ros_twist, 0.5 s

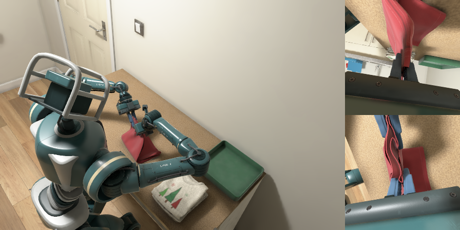R 378 17 130, 7 47 -88, 98 -21 -4, 7. L 391 84 129, -18 -75 -64, 98 -21 -3, 7. Base. Camera -206 -680 1097, 56 48 -67, 71 -70 9

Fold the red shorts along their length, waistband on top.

right_twist: {linear: {x: 0.003, y: 0.000, z: -0.001}, angular: {x: 0.01, y: 0.03, z: 0.00}}
right_gripper: {position: 0.007}
left_twist: {linear: {x: 0.003, y: -0.002, z: -0.001}, angular: {x: 0.01, y: 0.02, z: 0.00}}
left_gripper: {position: 0.007}
cmd_vel: {linear: {x: -0.004, y: 0.001}, angular: {z: 0.000}}
